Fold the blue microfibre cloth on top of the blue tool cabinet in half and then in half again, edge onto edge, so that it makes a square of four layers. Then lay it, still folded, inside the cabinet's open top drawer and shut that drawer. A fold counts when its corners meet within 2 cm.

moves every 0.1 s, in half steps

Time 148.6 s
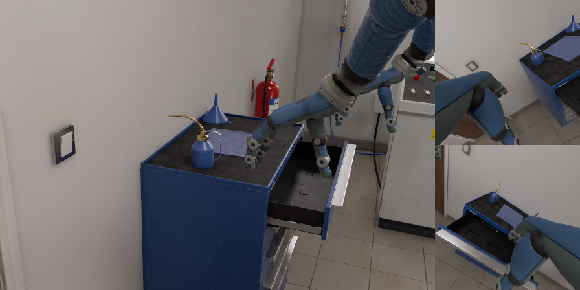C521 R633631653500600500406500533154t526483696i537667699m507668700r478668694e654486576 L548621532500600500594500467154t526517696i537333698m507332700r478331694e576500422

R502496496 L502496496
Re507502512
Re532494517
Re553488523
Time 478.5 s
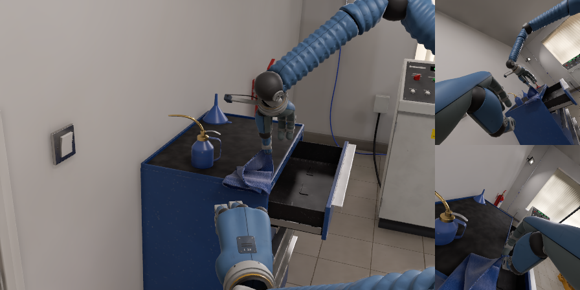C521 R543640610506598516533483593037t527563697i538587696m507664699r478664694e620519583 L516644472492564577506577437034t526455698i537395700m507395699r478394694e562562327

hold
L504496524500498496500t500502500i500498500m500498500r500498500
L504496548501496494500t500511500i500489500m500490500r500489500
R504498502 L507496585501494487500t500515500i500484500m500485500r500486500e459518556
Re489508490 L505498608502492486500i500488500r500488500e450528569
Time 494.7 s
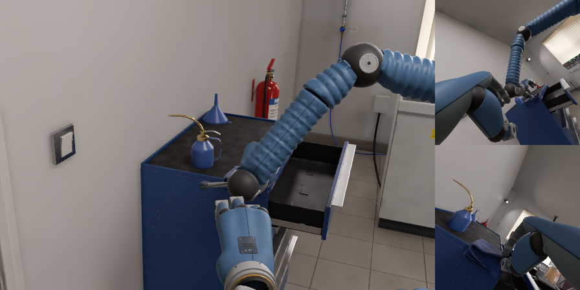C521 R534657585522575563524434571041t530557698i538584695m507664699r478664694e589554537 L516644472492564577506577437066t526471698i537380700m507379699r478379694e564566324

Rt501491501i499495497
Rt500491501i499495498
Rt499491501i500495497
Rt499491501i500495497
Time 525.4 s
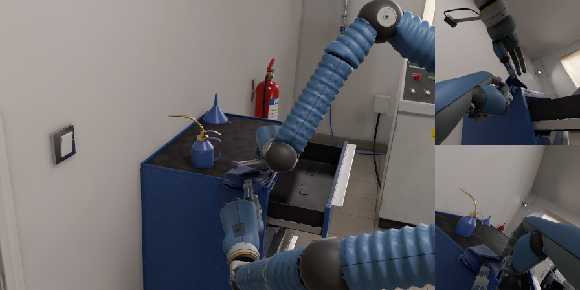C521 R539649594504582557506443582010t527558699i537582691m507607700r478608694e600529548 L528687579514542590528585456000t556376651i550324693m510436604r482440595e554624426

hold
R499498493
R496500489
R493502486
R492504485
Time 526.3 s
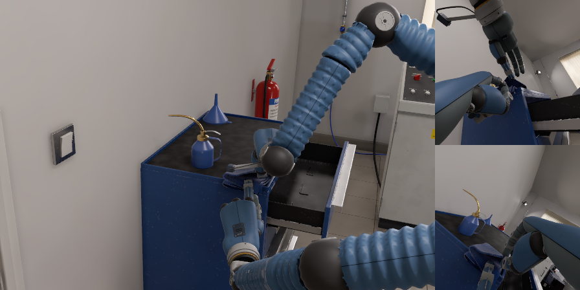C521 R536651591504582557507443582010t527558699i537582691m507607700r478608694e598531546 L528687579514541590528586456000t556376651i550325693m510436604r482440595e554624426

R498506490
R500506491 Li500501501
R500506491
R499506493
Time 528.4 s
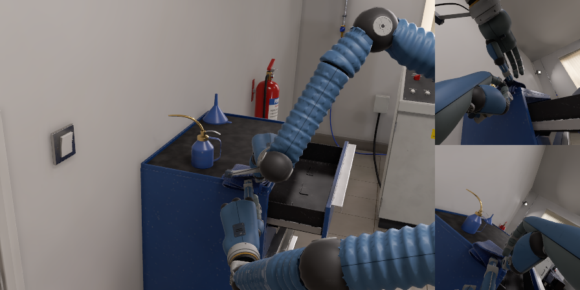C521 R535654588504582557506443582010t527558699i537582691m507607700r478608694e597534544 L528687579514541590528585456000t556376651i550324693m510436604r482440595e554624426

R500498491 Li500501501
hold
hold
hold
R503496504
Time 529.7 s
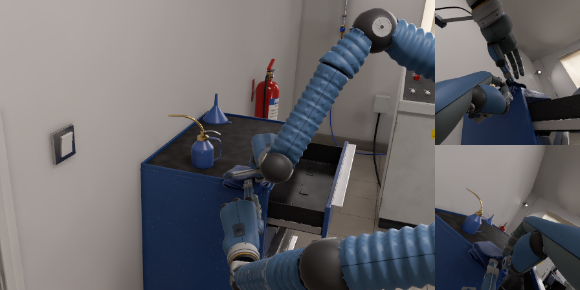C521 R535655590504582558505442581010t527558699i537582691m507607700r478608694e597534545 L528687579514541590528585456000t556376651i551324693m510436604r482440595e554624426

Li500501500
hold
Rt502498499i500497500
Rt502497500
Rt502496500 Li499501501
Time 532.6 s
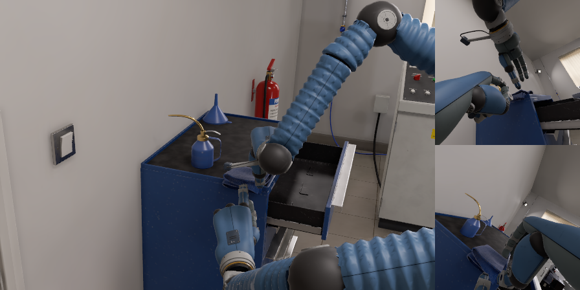C521 R534648587504582557506443582050t523520699i537586698m507607700r478608694e598530544 L522680555513544589527585454000t556376651i551325693m510436604r482440595e545615405

Ri500501501 L487450371494500508500e476436390
Ri500502501 L492442375490500511500e482426388
Ri500502501 L494440376490502511500e490422389
Ri500502501 L496438377490502511500e498418391
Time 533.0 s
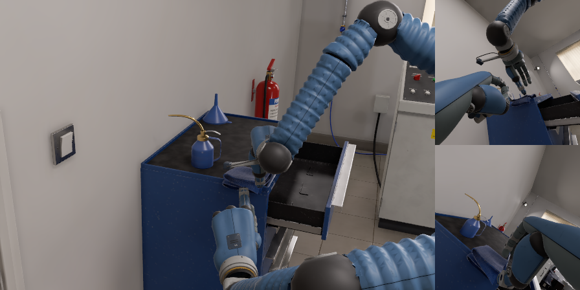C521 R534647587504582557506443582052t523520699i537588699m507607700r478608694e599530544 L519671532507550586522584450000t556376651i550325693m510436604r482440595e542602381

Ri500502501 L496436377490502511500e505420394
Ri500502501 L497436379490502513500e512420398
Rt500501500 L497436379490502513500
L497438379490502513500
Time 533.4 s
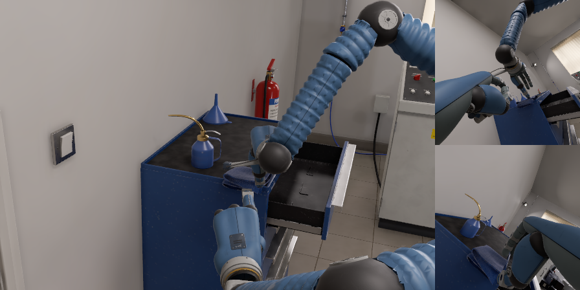C521 R534647586504582557506443582052t523520699i537590700m507607700r478608694e599530544 L518661511502556583516582445000t556376651i550325693m510436604r482440595e544588359

L497438379490502513500
L497438379490502511500e540426409
L497438379490502511500e546434411
L497440384489500510500e550438415
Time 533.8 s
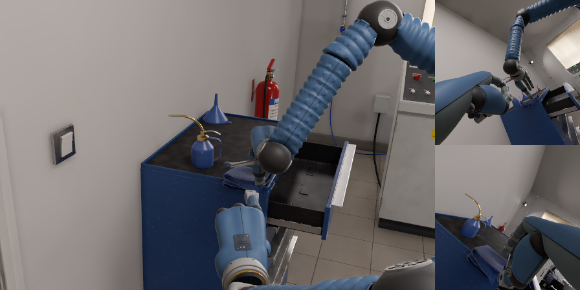C521 R534647586504582557506443582052t523521699i537590700m507607700r478608694e598530544 L517651489496560580510580440000t556376651i550325693m510436604r482440595e553575339

L498444391489500510500e553440423
L499454411491500509500e544450443
L499466436493502506500e529466467
L499478464e511474490
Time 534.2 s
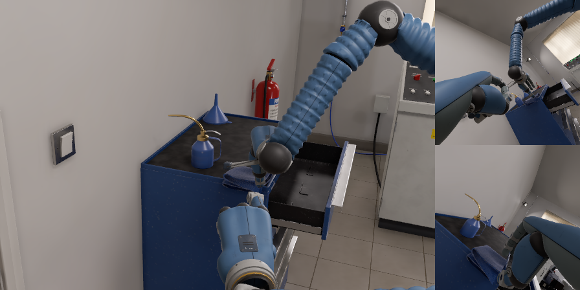C521 R534647586504582557506443582052t523521699i537590700m507607700r478608694e598530544 L516644473492563577506577437000t556376651i550325693m510436604r482440595e563566325

hold
L501498498498502499500
hold
hold
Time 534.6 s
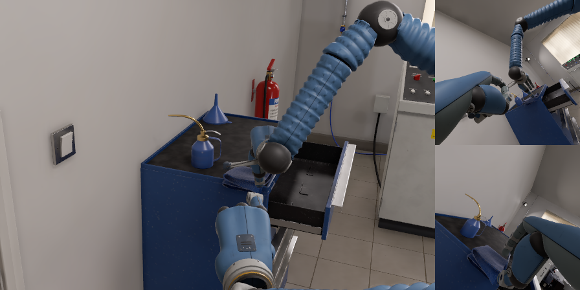C521 R534647587504582557506443582052t523521699i537590700m507607700r478608694e599530544 L515643472493564576506577436000t556376651i550325693m510436604r482440595e563565324

hold
hold
L505496504
R505498504
hold
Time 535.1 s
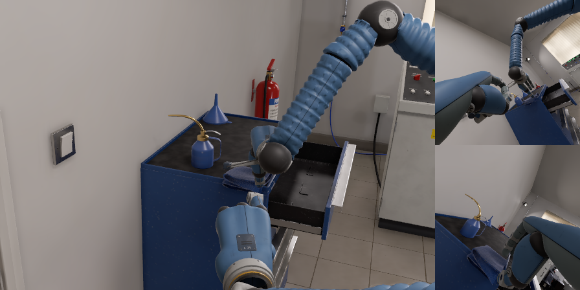C521 R534647586504582557506443582052t523521699i537590700m507607700r478608694e599530544 L516643472493564576506577436000t556376651i550325693m510436604r482440595e563564325

hold
hold
hold
Rt499496499i499503500m500503499r500503500
hold
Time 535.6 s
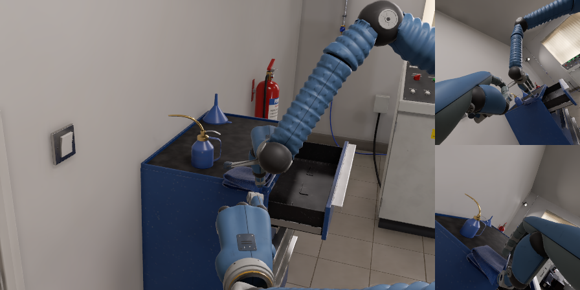C521 R534647587504582557506443582055t523519698i536591700m507608699r478609694e599530544 L516643473493564576506577436000t556376651i550325693m510436604r482440595e563564325

Rm500503500r500503500
Rt500499500i500503500m500505501r500504500
hold
Ri500503500r500504500
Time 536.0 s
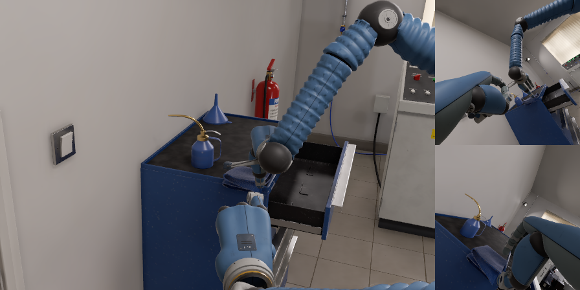C521 R534647587504582557506443582062t522517698i536595700m507614700r478614694e599530544 L516643473493564576506577436000t556376651i550325693m510436604r482440595e563564325

Ri500503500r500503500
Rt500501500
Ri500503500
Rr500501500
Ri500503500
hold
Ri500503500
R501498503500502500500
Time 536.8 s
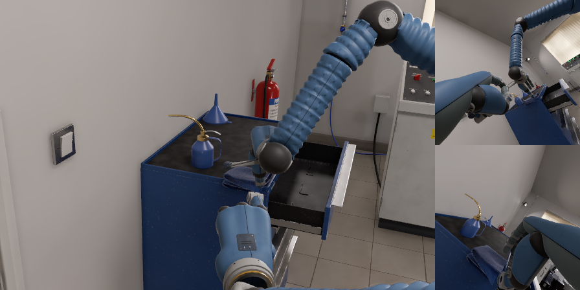C521 R534647587504582557506443582064t523517698i536601700m507614700r478617694e599530544 L516643473493564576506577436000t556376651i550325693m510436604r482440595e563564325

R491504509497508501500i500503500
R478510518496514500500
R460518530493524501500i500503500
R447524537490530502500
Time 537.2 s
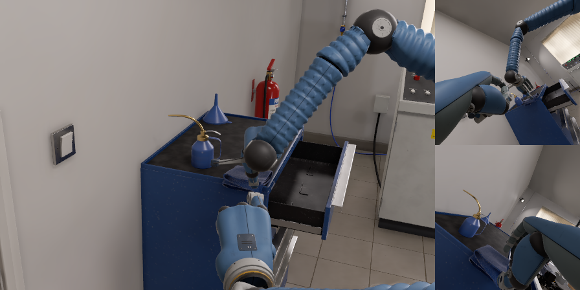C521 R529650590510584554515445582066t523517698i536604700m507614700r478617694e596535546 L516643472493564576506577436000t556376651i550325693m510436604r482440595e563564325

R447530537491528505500i500503500
R458532533494522504500
R476532524496512505500i500503500
R486530516498506504500
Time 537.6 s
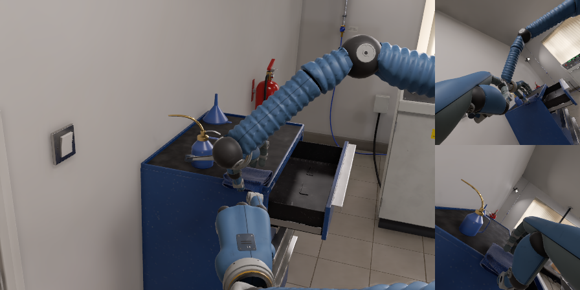C521 R522656595518586547528450582067t523517698i536608700m507614700r478617694e591551548 L516643473493564576506577436000t556376651i550325693m510436604r482440595e563564324

R495528511i500503500
R498528508
R499518506501498503500i501503500
R501510503t500501500i501503500
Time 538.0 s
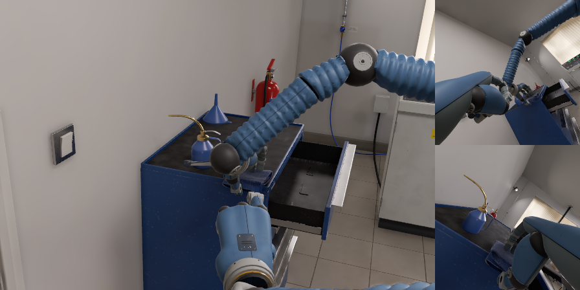C521 R521661596517586548528449581069t523517698i537611700m507614700r478617694e590556548 L516643472493564576506577436000t556376651i550325693m510436604r482440595e564564324

Ri500503500
Ri500502500
hold
hold
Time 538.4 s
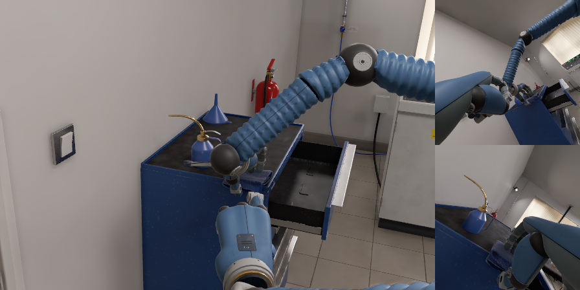C521 R521661596517586548529450581070t523518698i537613700m507614700r478617694e590557548 L516643472493564576506577436000t556376651i550325693m510436604r482440595e563564324

R504502502
R504506502
R504510502
R504510502
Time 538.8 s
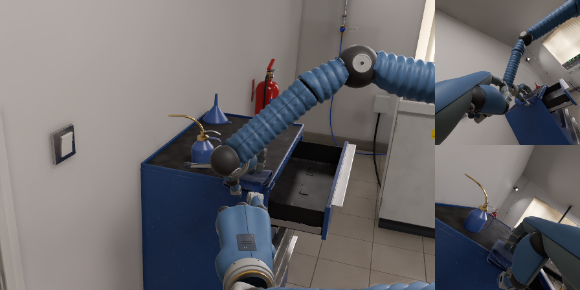C521 R521663596517586547529450582070t523518698i537613700m507614700r478617694e590558548 L516643473493564576506577436000t556376651i550325693m510436604r482440595e563564324

R504510500499500502500
R504510500
R504512500
R504510502
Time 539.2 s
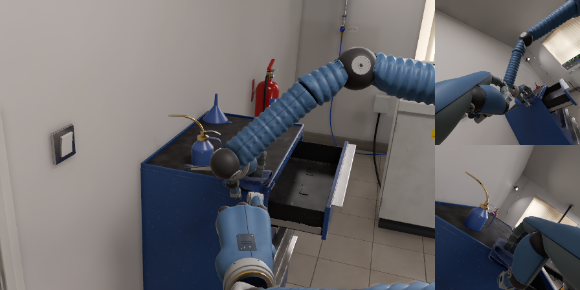C521 R521665596516587547529450582070t523518698i537613700m507614700r478617694e590559548 L516643473493564576506577436000t556376651i550325693m510436604r482440595e563564324

R504506502
hold
R504498500
hold
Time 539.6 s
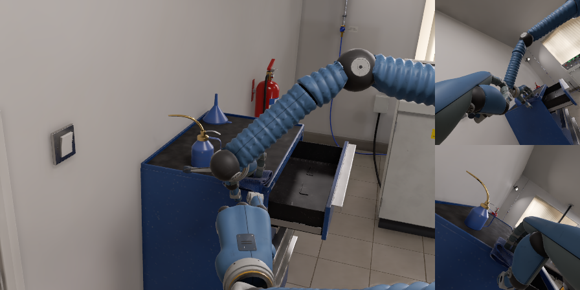C521 R521666596516587547529450582070t523518698i537614700m507614700r478617694e589560548 L516643472493564576506577436000t556376651i550325693m510436604r482440595e563564324

hold
hold
R503500499
R503502499
R502504496
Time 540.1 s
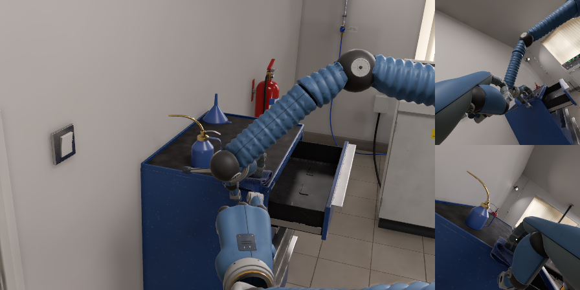C521 R521666595516587547529450582070t523518698i537614700m507614700r478617694e589560548 L516643473493564576506577436000t556376651i550325693m510436604r482440595e563564324

R504504497498498499500
R502502496
R504502497
hold
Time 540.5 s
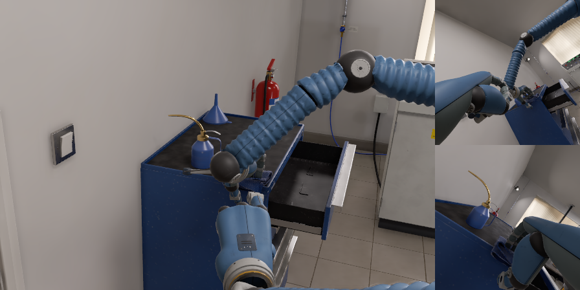C521 R521667595517587547528450582071t523518698i537615700m507615700r478617694e589561547 L516643473493564576506577436000t556376651i550325693m510436604r482440595e563564325

R503502499499500502500
R503500499
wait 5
R504488502
R504478502
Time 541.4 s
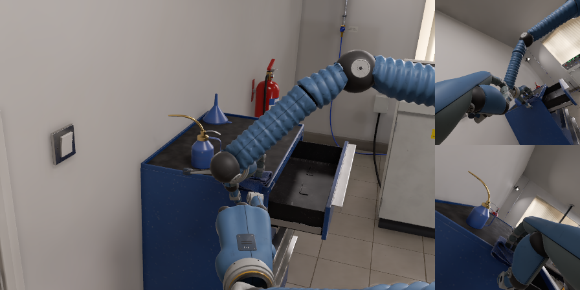C521 R520666595516587547528450582071t523518698i537615700m507615700r478617694e589561547 L516643473493564576506577436000t556376651i550325693m510436604r482440595e563564325

R503472499503502499500
R503476499511502496500
R502490496521502492500
R502506496531500490500
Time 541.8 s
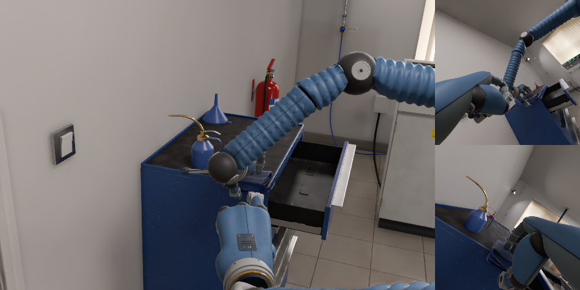C521 R520663594519583553527444578070t523518698i537614700m507614700r478617694e589561545 L516643472493564576506577436000t556376651i550325693m510436604r482440595e563564324

R501516494536500488500
R503518495539498487500
R503514499534498489500
R506510505525498494500
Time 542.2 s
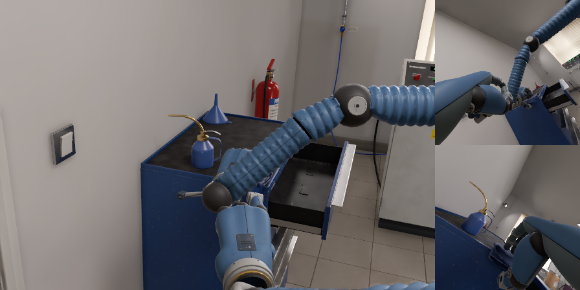C521 R520665594525568568522427565070t523518698i537614700m507614700r478617694e586579535 L516643473493564576506577436000t556376651i550325693m510436604r482440595e563564325

R509504513516498499500
R511500518
R511498518
R510498520500498500500
